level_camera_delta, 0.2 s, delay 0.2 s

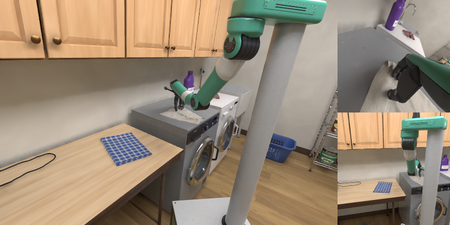R 126 523 1524, -2 100 1, 59 0 81, 42, tips 20 26 153, 30 89 154, 6 88 154. Camera 1393, 3 35 94, 100 -8 0

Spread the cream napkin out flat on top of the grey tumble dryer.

R493503552501496500499t501502500i500500500m500500500
